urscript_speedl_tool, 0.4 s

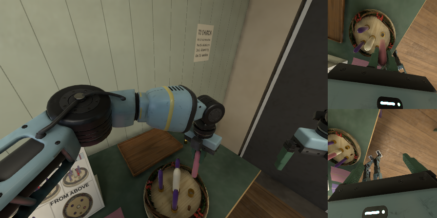R 391 311 215, 0 100 0, 95 0 -30, 110. L 128 382 317, -1 100 0, 72 1 -69, 21. Base. Head 0 29. Camera 663, 0 48 88, 100 0 0

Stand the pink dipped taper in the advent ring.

speedl(in_tool([0.000, 0.000, 0.000, 0.00, 0.00, 0.00]), a=5) # right
rq_move(0) # right
speedl(in_tool([0.003, 0.003, 0.207, 0.00, 0.00, 0.00]), a=5) # left
rq_move(255) # left
set_base([0.000, 0.000, 0.000])
set_head([0.00, 0.00])
